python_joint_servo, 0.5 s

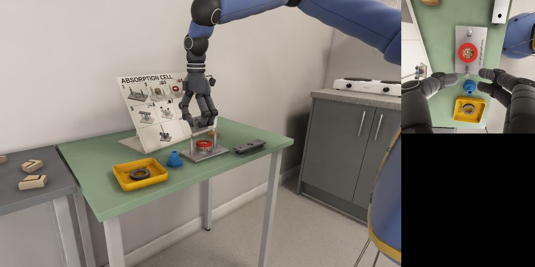R joints 119 14 -110 105 -70 24 11, 694 65 119, 0 0 -100, -98 18 0, 38, tips 0 -31 159, 15 29 161, -15 30 160. Torso joints 546. Base. Camera 170 646 359, 62 -72 -33, -75 -66 1
arm.servo_j([2.075, 0.240, -1.923, 1.831, -1.227, 0.412, 0.184])
arm.gripper.move(0.038)
arm.move_thumb(0.000, -0.031, 0.159)
arm.move_index(0.015, 0.029, 0.161)
arm.move_middle(-0.015, 0.030, 0.160)
torso.move(0.546)
base.move(0.000, 0.000, 0.000)

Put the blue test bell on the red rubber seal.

arm.servo_j([2.024, 0.078, -1.915, 1.695, -1.209, 0.407, 0.221])
arm.gripper.move(0.032)
arm.move_thumb(0.000, -0.028, 0.159)
arm.move_index(0.015, 0.027, 0.160)
arm.move_middle(-0.015, 0.026, 0.159)
torso.move(0.545)
base.move(0.000, 0.000, -0.001)
